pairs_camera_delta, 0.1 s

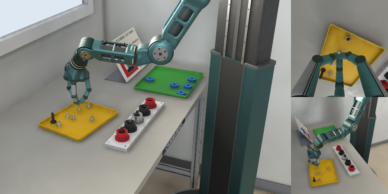R -265 13 1541, 0 89 45, 78 28 -55, 5, tips 0 -11 152, 9 5 152, -10 6 152. Base. Camera 1576, 1 -90 -45

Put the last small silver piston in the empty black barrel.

position x=+17 y=-17 z=-11 rotation rx=+0.0 ry=+1.6 rz=+0.8 grip=-5 thumb thumb_x=+0 thumb_y=+7 thumb_z=-3 index index_x=-10 index_y=-7 index_z=-6 middle middle_x=+10 middle_y=-7 middle_z=-6 | base forward=+0 left=+0 turn_left=+0.0
